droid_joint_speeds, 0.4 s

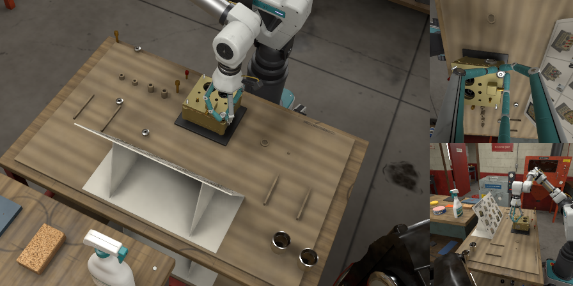R joints 145 17 -101 112 125 -78 105, 514 63 124, 0 0 -100, 95 -31 0, 17, tips 0 -17 197, 11 -6 197, 3 15 195. Torso joints 154. Base. Camera 1302 418 1250, -51 -24 -83, -51 86 7

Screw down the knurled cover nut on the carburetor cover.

[0.02, -0.01, -0.02, 0.00, 0.02, 0.01, 0.15, 0.90, 0.000, 0.000, 0.000, 0.000, 0.000, 0.000, 0.000, 0.000, 0.000, 0.000, 0.000, 0.000, 0.000]
